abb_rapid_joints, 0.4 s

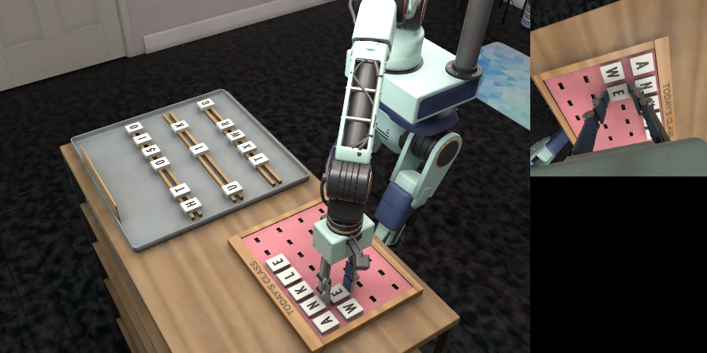R joints -38 59 5 70 -6 51 -45, 497 408 45, 0 0 -100, 100 0 0, 47. Torso joints 406. Base. Camera 976 943 957, -38 -65 -66, -85 52 -1
MoveAbsJ [-38.0,58.9,5.4,70.2,-5.8,51.0,-45.3], vmax, fine, tool0;
g_MoveTo 46.9;
Set_torso [406.0];
Set_base [0.0,0.0,0.0];

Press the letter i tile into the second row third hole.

MoveAbsJ [-36.5,55.4,5.7,73.2,-5.9,51.5,-46.4], vmax, fine, tool0;
g_MoveTo 57.9;
Set_base [-0.2,0.0,0.0];
